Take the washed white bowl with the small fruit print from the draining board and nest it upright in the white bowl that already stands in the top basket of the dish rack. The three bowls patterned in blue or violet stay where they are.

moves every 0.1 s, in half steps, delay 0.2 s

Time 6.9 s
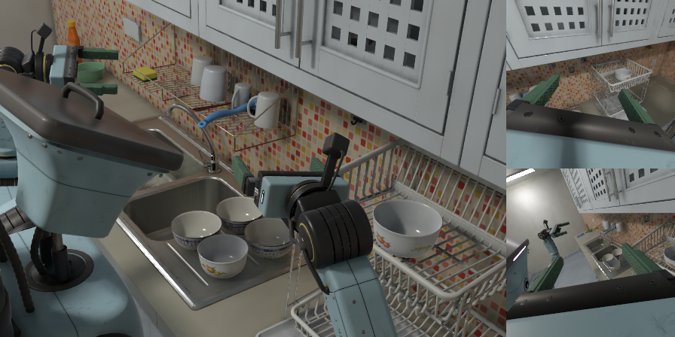C528 R514605455471509595595516527110e545660359 L434611568598508517514529405110e366680555

hold
L501506502
L505514503500498503494
L510530509498496507500
L517550514495496509487
L524570519495494512500
L530584524494494515493
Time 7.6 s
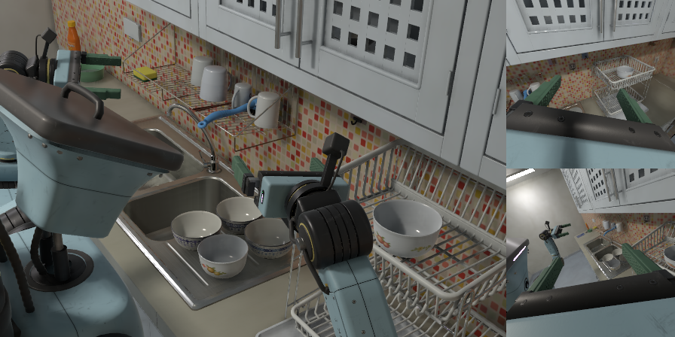C528 R514605455471509595595516527110e545660359 L436616569598511519515528405098e366682555

L533594524493494516500
L535596523493492516494
L536596522492492515500
L535596520493494514494
L535594520495496512500
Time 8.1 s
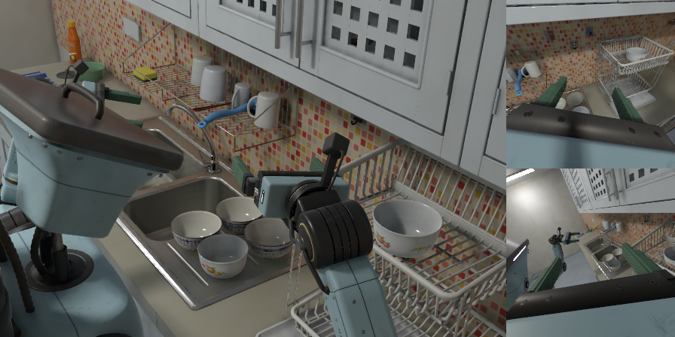C528 R514605455471509595595516527110e545660359 L445640575594526524518524405084e369694551

L537594519495496512494
L538594518495496512500
L537594516496496511496
L538594515496496511500
L540592514495496509495
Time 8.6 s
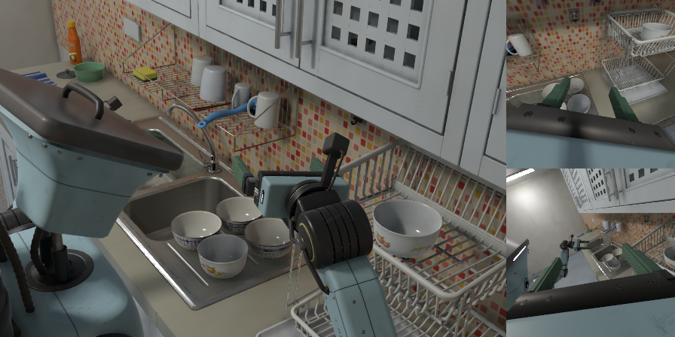C528 R514605455471509595595516527110e545660359 L455667580589538526519521404068e370706544

L540592514496498508500
L541592512498498507495
L540592511497498505500
L540592511497498505496
L540592511498500504500
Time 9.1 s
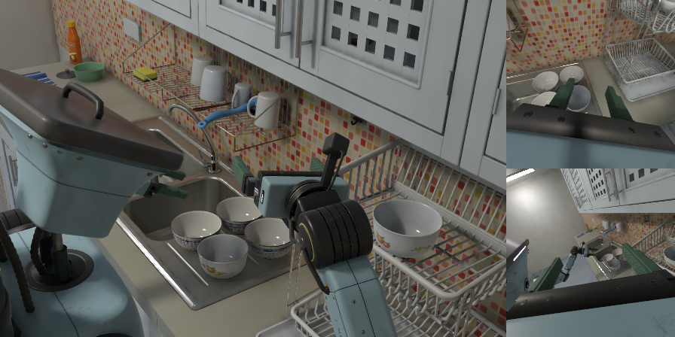C528 R514605455471509595595516527110e545660359 L466693584585546527520519404058e371714538

L540592511498500504496
L539594509498498504500
L537594511498498504496
L535592510498500504500
L533592512500500503497
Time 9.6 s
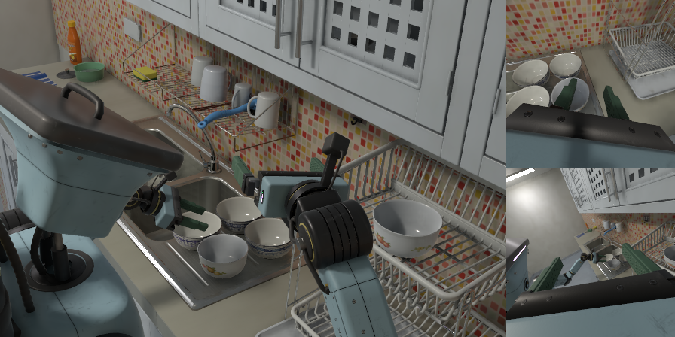C528 R514605455471509595595516527110e545660359 L478719587582550526520518404046e376721533

L529584510
L524572506498498501500
L517552504
L508532504e515510490
L504516502
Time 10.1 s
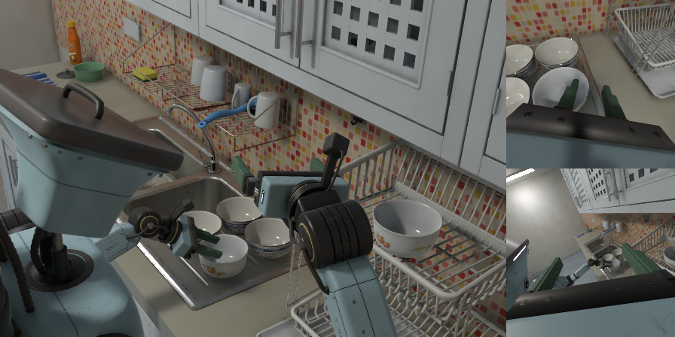C528 R514605455471509595595516527110e545660359 L486742589581552526520517404043e383726529

L500506500
hold
hold
L501500502500500500497
L504506502
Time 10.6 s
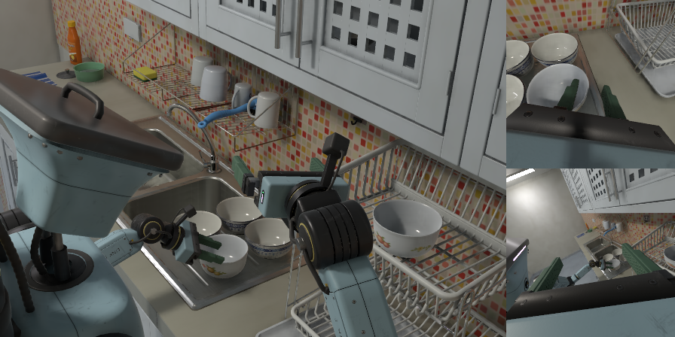C528 R514605455471509595595516527110e545660359 L486745589581552526520517404043e385727528

L505514503502500499496
L511524507502500496500
L515532508501500494496
L518536509501500494500
L518534509502500496500
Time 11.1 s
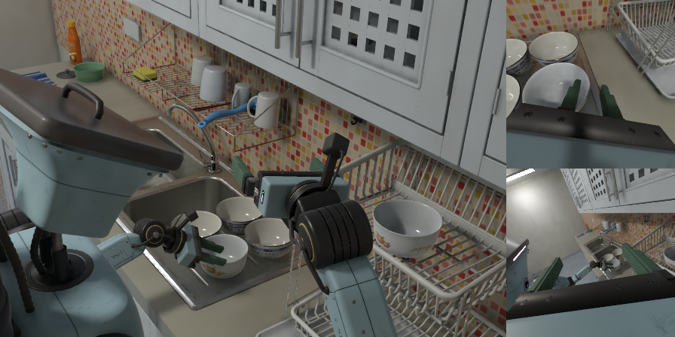C528 R514605455471509595595516527110e545660359 L488749590582551526520518404032e387728527

L514526507502500496500
L508518504
hold
L500502500500500500497
L498500501500500500468
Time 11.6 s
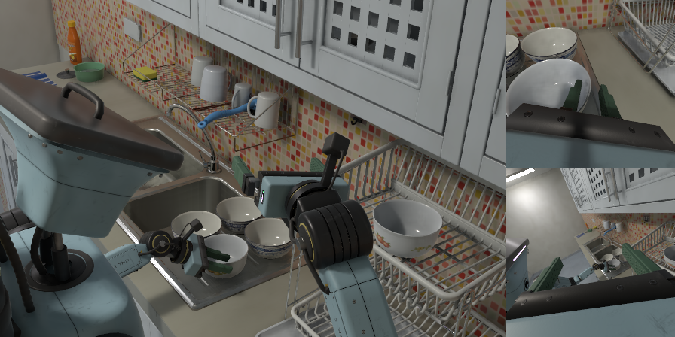C528 R514605455471509595595516527110e545660359 L492757592584548527521518404032e391729527

hold
hold
hold
L500498500
L500490500
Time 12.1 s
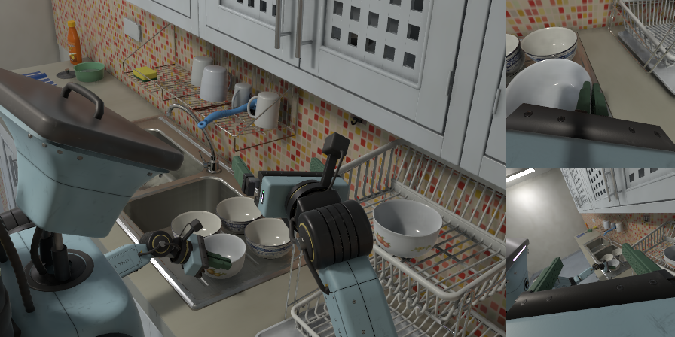C528 R514605455471509595595516527110e545660359 L492757592584548527521518404005e391729527

L500476500
L500450497
L501428494
L502410490
L506398482e502492514
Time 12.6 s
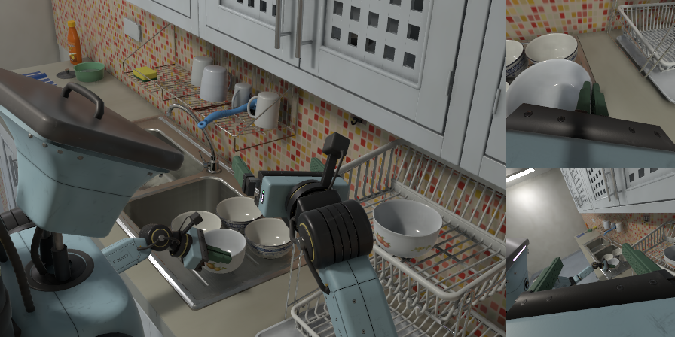C528 R515605455471509595595516527110e545660359 L492749592584548527521517404005e390728528

L510396471502502499500
L515398462
L517400455503502497500
L517404449
L517406449503502497500
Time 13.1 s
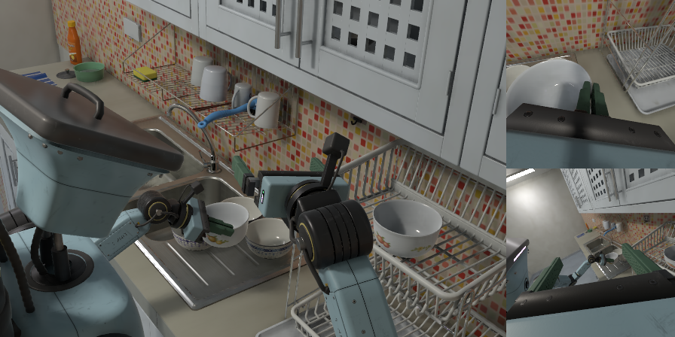C528 R514605455471509595595516527110e545660359 L494722585584548526520517404005e390726532

L517404449e537488519
L519406448502502496500
L519406448
L519406448502504499500
L517404449503504497500
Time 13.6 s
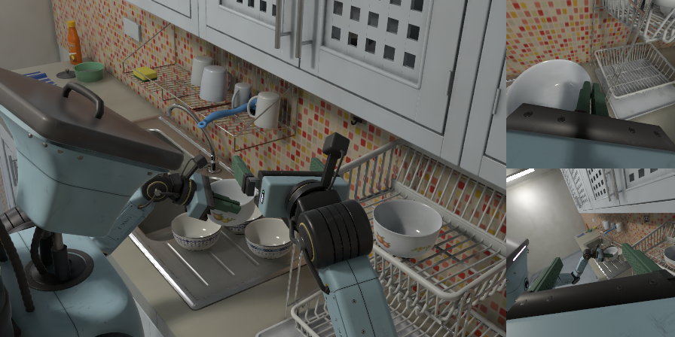C528 R514605455471509595595516527110e545660359 L499696570585545526519518404005e399722537

L517406449
L517406449e576454528
L519406448503502497500
L522406445502504496500
L528410443502504496500e558422532
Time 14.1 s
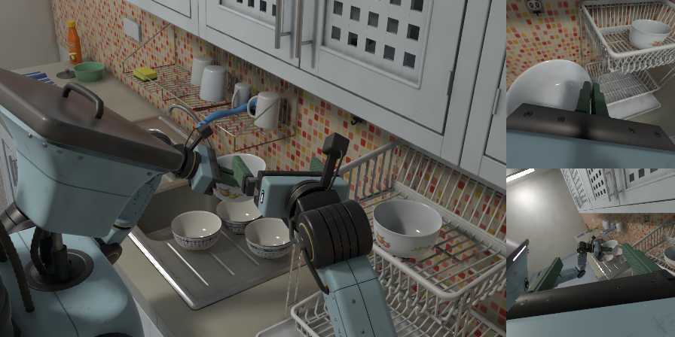C528 R514605455471509595595516527110e545660359 L504670556586544525518518403005e417711546

L533414439503506495500e541410536
L538424437503508495500e551422517
L547434432502510493500e557436502
L553454435504510492500e543452498
L550474445504510492500e535474492
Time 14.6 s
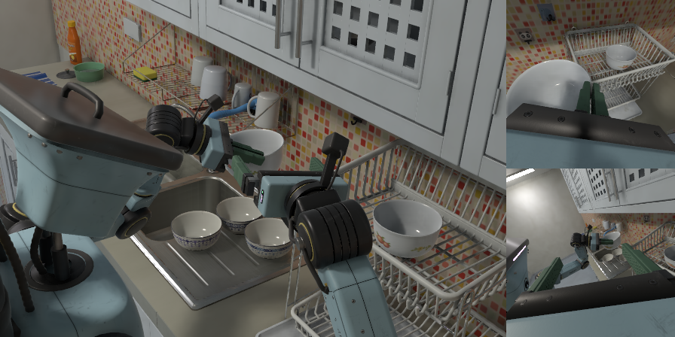C528 R514605455471509595595516527110e545660359 L513647539589541520514519403005e434690553

L536490462502510493500
L523496478
L511500491
L503500497502502499500
hold
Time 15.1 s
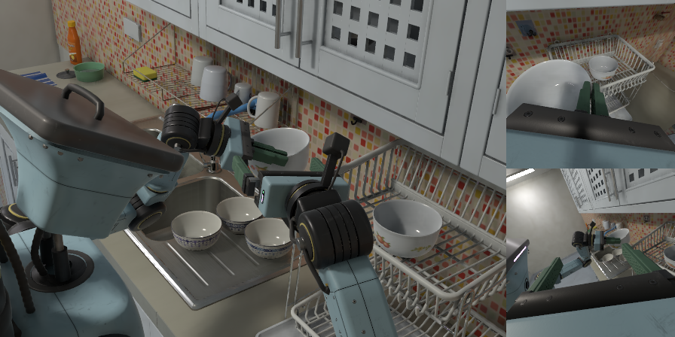C528 R515605455471509595595516527110e545660359 L524642528592536514508519402005e443684551

hold
L510500497502500499500
L524502491
L545504486503504497500
L564506480503506495500
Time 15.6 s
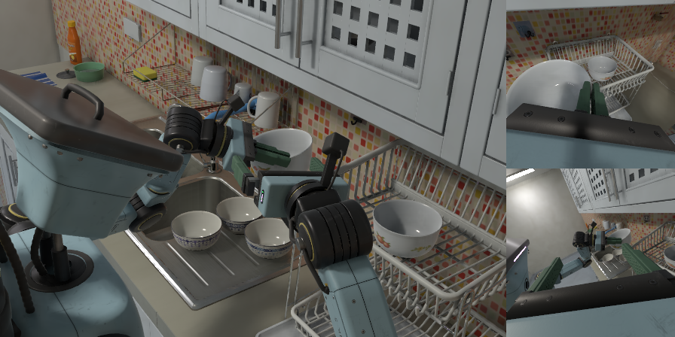C528 R514605455471509595595516527110e545660359 L525643527593535514507520402005e443684551

L582508473502506493500
L595508468504508492500
L601508465504510492500
L601510462502510493500
L599510459502510493500
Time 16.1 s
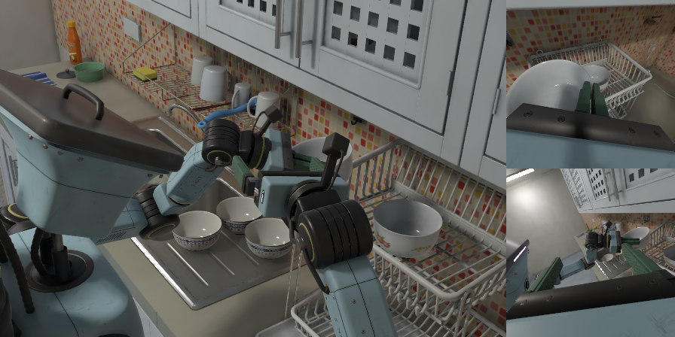C528 R515605455471509595595516527110e545660359 L547645521595530508502521402005e452685544

L599510457502510493500
L596510456502510493500
L592514457502508496500
L577522470502506499500
L560528481501504502500
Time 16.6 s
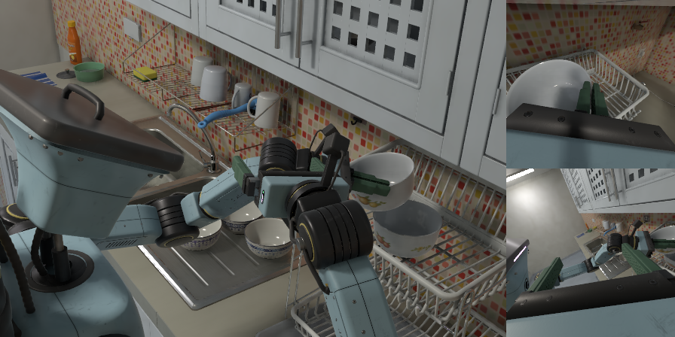C528 R515605455471509595595516527110e545660359 L574649509597525499493522403005e465682532

L540532492501502510500
L526530497502500514500
L514526498503500516500
L506522501503500516500
L503518500501500517500
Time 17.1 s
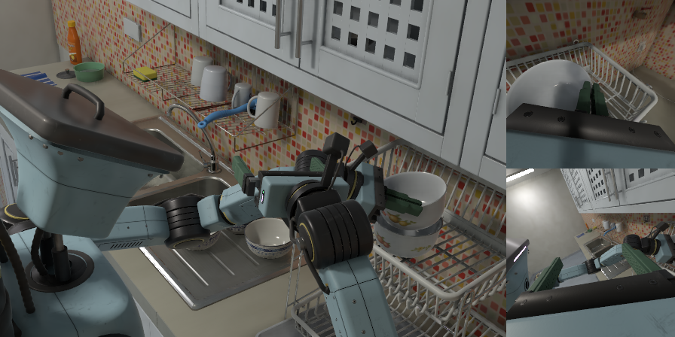C528 R515605455471509595595516527110e545660359 L587657506594533496489521403005e472676523

L503518500501498517500
L502518499502498514500
L500522500503500513500
L500524500503502510500
L500526500501500507500
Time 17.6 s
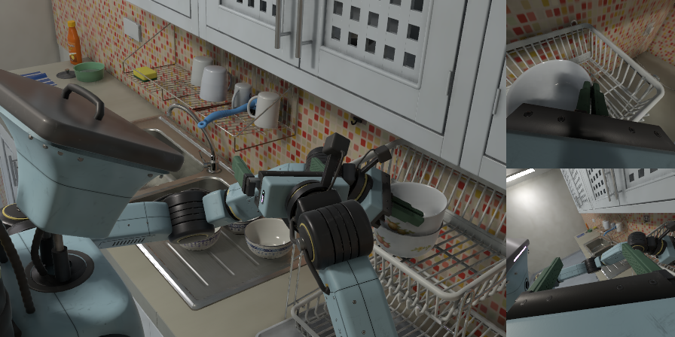C528 R515605455471509595595516527110e545660359 L588663506588547497486520403005e474671520

L500526500501500504500
L500520500
L500510500501500502500
hold
hold
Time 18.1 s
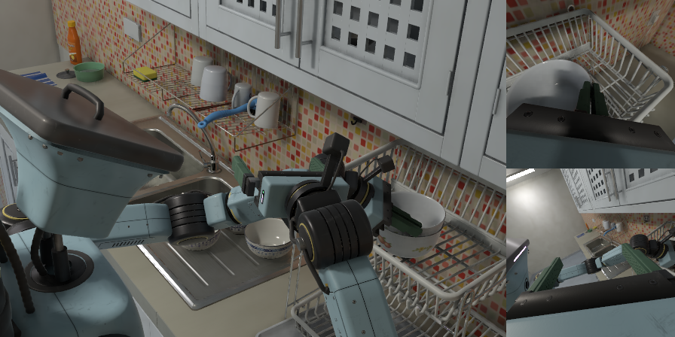C528 R514605455471509595595516527110e545660359 L588669506586551498485520403005e474672519

hold
L500500500502500499500
hold
hold
hold
hold
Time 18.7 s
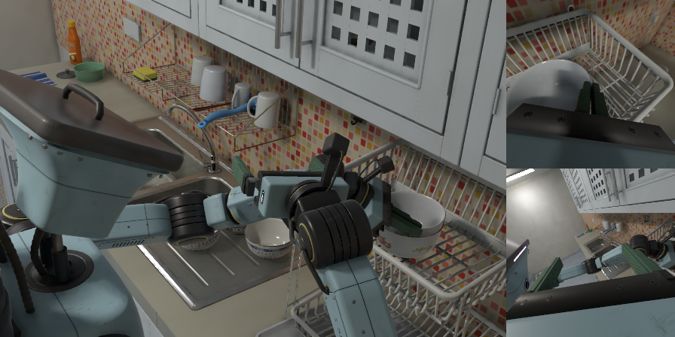C528 R514605455471509595595516527110e545660359 L588669505586551498485520403005e474672519

hold
hold
hold
L500500500500500500527
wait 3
L498500501
L491498502498500501500
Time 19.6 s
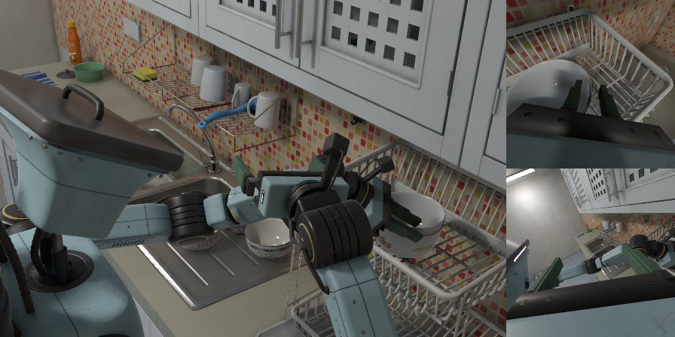C528 R514605455471509595595516527110e545660359 L588669505586551498485520403032e474672519

L478492502497500503506
L459476503
L440464503501500502524
L423462504
L409468503500500500532
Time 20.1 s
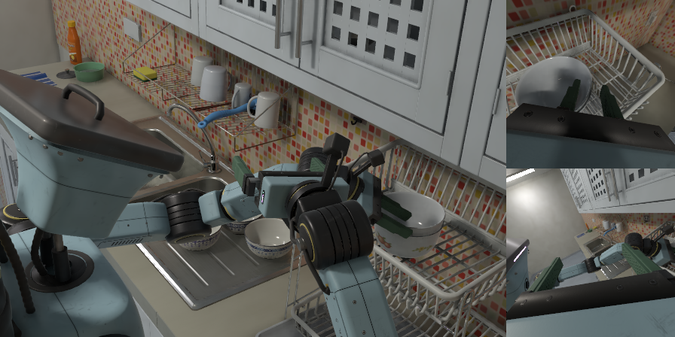C528 R515605455471509595595516527110e545660359 L581665506585552497485519403045e472673523

L402474504
L402476504498500501531
L409478503
L423484502500500503512e473508527
L449488501e484506516
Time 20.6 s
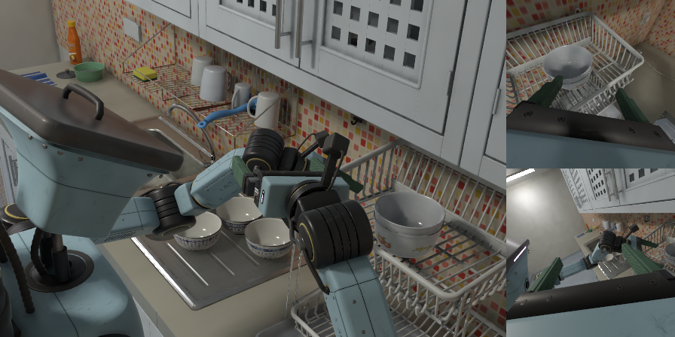C528 R514605455471509595595516527110e545660359 L556657507585552497485519403103e462678536

L472494500e491506508
L487498500e495502504
hold
L500500500
hold
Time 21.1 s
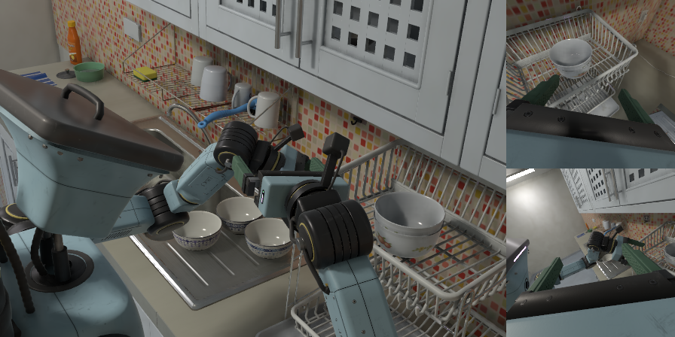C528 R514605455471509595595516527110e545660359 L546654507585553497485519403110e458679540

hold
hold
hold
hold
hold
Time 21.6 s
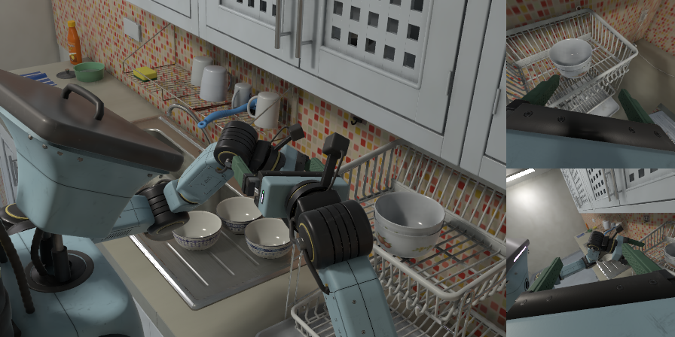C528 R514605455471509595595516527110e545660359 L546654507585553497485519403110e458679540

hold
hold
hold
hold
hold
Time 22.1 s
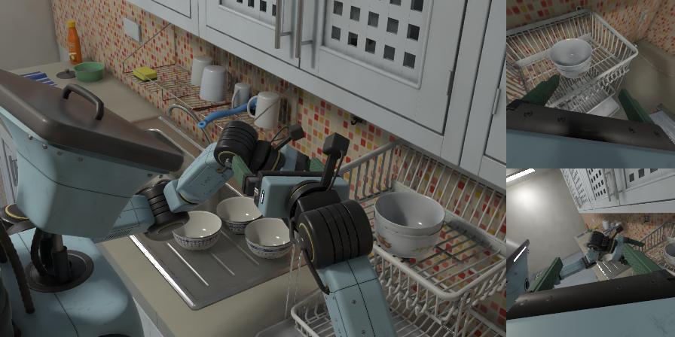C528 R514605455471509595595516527110e545660359 L546654507585553497485519403110e458679540

done
